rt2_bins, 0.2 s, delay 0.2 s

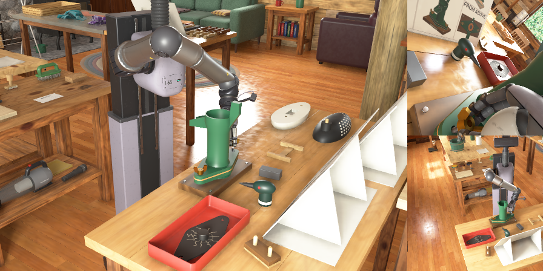R 431 24 93, 7 4 -100, 71 -71 2, 11, tips 12 28 104, 20 52 105, 5 50 105, -8 36 47. Base. Camera 1395 -892 712, -71 58 -41, 63 78 2

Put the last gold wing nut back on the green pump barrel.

0 128 128 128 128 128 128 255 128 128 128 128 128 128 128 128 128 128 128 128 128 128 128
